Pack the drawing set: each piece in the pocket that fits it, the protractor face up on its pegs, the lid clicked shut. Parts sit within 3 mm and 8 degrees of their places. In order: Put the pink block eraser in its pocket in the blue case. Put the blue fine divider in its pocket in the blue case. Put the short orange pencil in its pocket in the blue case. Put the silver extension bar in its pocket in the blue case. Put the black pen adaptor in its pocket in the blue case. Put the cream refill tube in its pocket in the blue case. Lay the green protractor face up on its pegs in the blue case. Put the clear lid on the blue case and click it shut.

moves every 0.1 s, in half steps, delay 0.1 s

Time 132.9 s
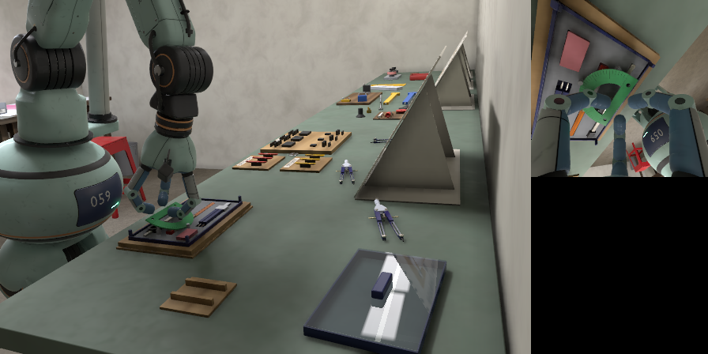C517 R450570443472595512413470539027t500478632i519511632m482511632e435438470

hold
R500500500
Rt500505500i496498500m504497500
hold
Rt500505500i496498500
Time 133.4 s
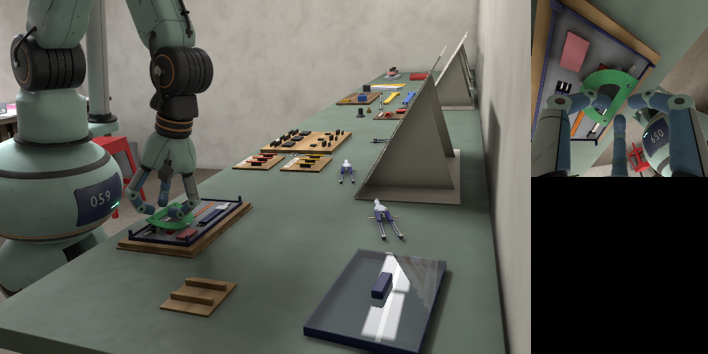C517 R450570443472595512413470539024t500480632i518510632m483510633e435438470

Rt500504500i496498500m504498500
Ri496498500m504498500
Rt500503500i496498500m504498500
Rt500503501i496497500m500499500
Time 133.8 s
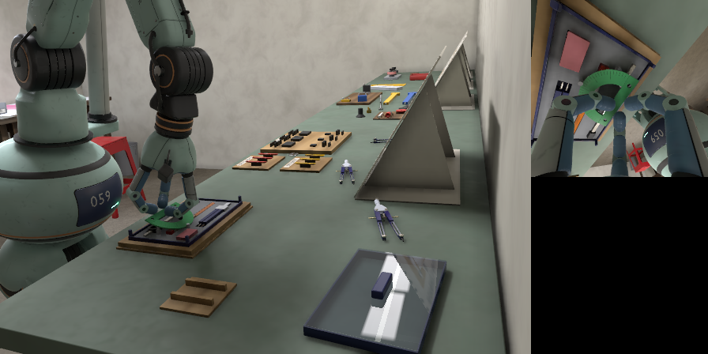C517 R450570443472595512413470539014t500485632i513508633m487508633e435438470

Rt500504501i496497500m499500500
Rt500504501i495497500
Rt500504500i495496499
Rt500505500i495495499
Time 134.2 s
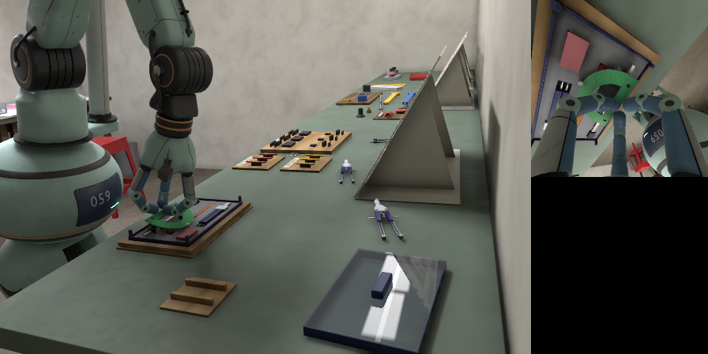C517 R450570443472595512413470539009t500490633i510508634m487508633e435438470

Rt500505500i495495498
Rt500502500i497496498m501499499
Rt500501499i495495496m505497498
Rt500503498i492493494m508495496
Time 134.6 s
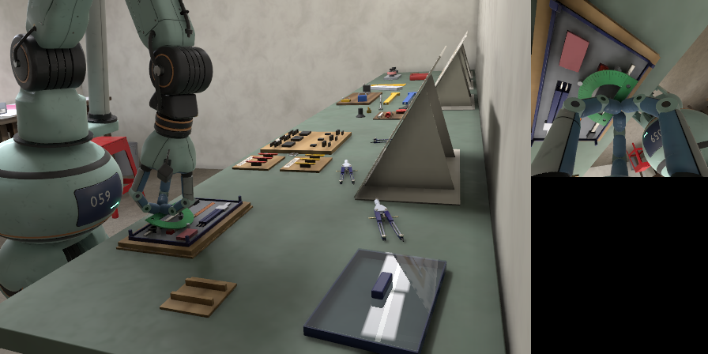C517 R450570443472595512413470539004t500494632i507507635m487507633e435438470

Rt500504498i492493493m508495496
Rt500503498
Rt500504498i493493493
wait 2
R502492499
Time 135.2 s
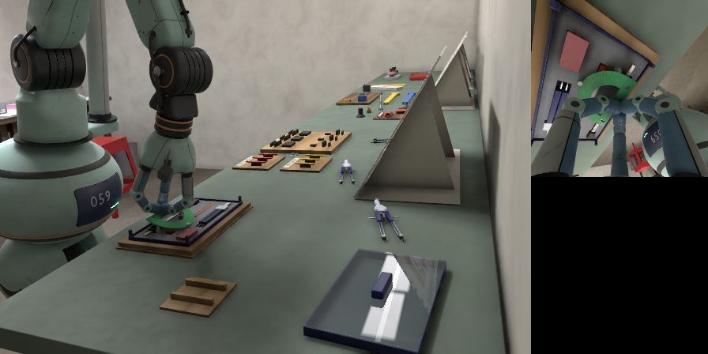C517 R450570443472595512413470539000t500495631i506506634m492505631e435438470

R500484500
R498470501
R498456501
R498446501i493493494
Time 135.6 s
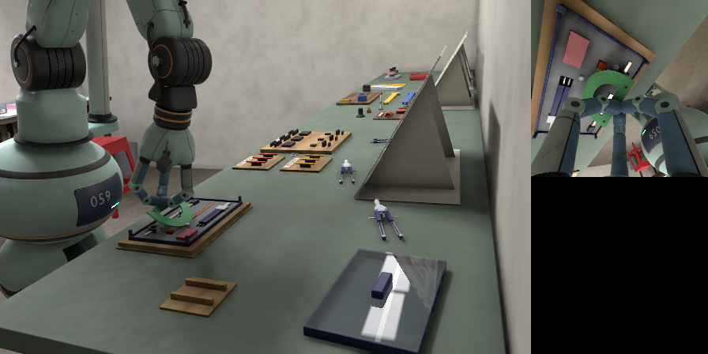C517 R450565443472595512413470539000t500495632i506506634m492505631e433436472

R498448501
R500468500
R500488500
Rm505498497
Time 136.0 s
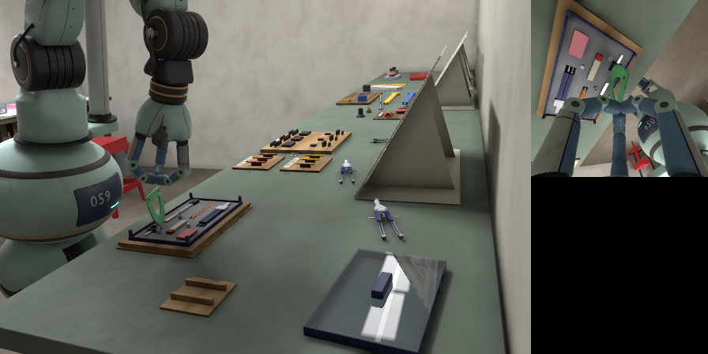C517 R450556443473595512413470539000t500495632i505505633m492504631e429430476

hold
hold
Rt500502499i495495496m503499499
Rt500490508i506501505m490506510
